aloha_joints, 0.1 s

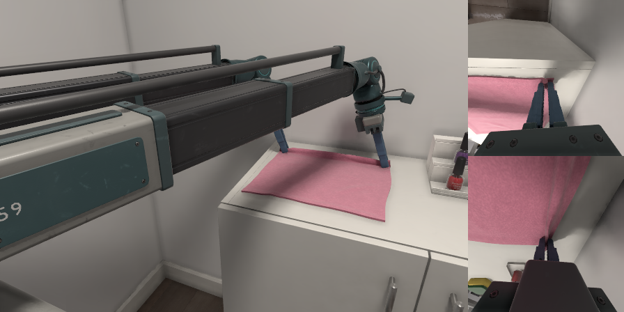R joints 19 220 220 -18 -81 -107, 855 -530 817, 5 -34 -94, 100 0 5, 4. L joints -24 232 224 16 -76 -59, 856 -264 818, 11 -34 -94, 99 16 5, 7. Torso joints 552. Camera 28 -496 1175, 82 39 -41, 42 -91 -3
[-0.425, 0.232, 0.224, 0.276, -1.332, -1.027, 0.09, 0.337, 0.220, 0.220, -0.319, -1.412, -1.875, 0.05, 0.552]

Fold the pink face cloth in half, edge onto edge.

[-0.432, 0.225, 0.217, 0.251, -1.274, -1.049, 0.09, 0.346, 0.212, 0.212, -0.294, -1.342, -1.862, 0.00, 0.552]
